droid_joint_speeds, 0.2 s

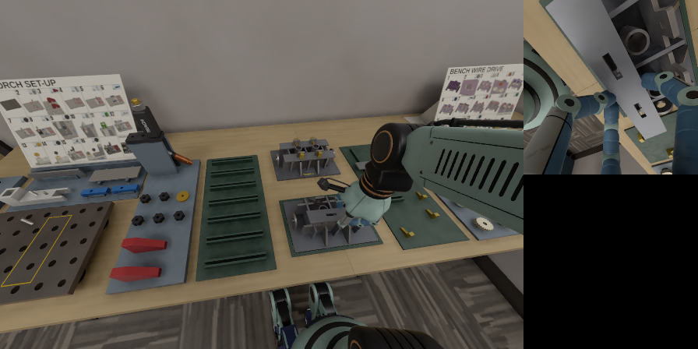R joints 12 -24 135 2 58 48, 227 -48 108, 0 -1 -100, 49 -87 1, 21, tips 0 -2 143, 38 24 146, -8 6 139. Torso joints 146. Base. Camera 60 199 536, 64 -9 -77, -14 -99 0

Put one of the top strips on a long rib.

[-0.01, -0.01, 0.02, 0.00, -0.01, 0.01, 0.95, 0.000, 0.000, 0.000, 0.000, 0.000, 0.000, 0.000, 0.000, 0.000, 0.000, 0.000, 0.000, 0.00]
